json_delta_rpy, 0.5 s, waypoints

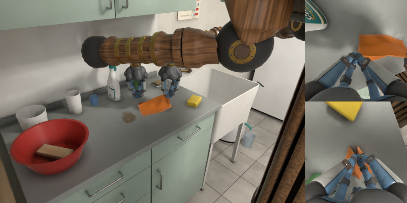R 622 -69 90, 0 0 -100, -12 99 0, 3, tips 0 -7 182, 11 2 181, 1 15 181, -12 0 184. L 738 82 90, 0 0 -100, 12 -99 0, 0, tips 0 8 183, 11 -2 184, -3 -8 182, -20 0 178. Camera -154 727 664, 66 -57 -49, -65 -76 1

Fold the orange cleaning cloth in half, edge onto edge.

{"right": {"position": {"x": 16.4, "y": -12.1, "z": 36.4}, "rotation": {"roll": 0.0, "pitch": 0.2, "yaw": 0.1}, "grip": 0.00, "thumb": {"thumb_x": 0.0, "thumb_y": 20.5, "thumb_z": -11.0}, "index": {"index_x": -24.6, "index_y": -2.2, "index_z": -14.9}, "middle": {"middle_x": -0.8, "middle_y": -26.1, "middle_z": -15.0}, "ring": {"ring_x": 26.4, "ring_y": 0.1, "ring_z": -18.5}}, "left": {"position": {"x": 15.6, "y": -13.5, "z": 36.1}, "rotation": {"roll": 0.0, "pitch": 0.2, "yaw": 0.0}, "thumb": {"thumb_x": 0.0, "thumb_y": -14.6, "thumb_z": -11.5}, "index": {"index_x": -22.6, "index_y": 2.5, "index_z": -15.7}, "middle": {"middle_x": 3.7, "middle_y": 18.3, "middle_z": -13.7}, "ring": {"ring_x": 13.7, "ring_y": 0.3, "ring_z": -7.3}}}
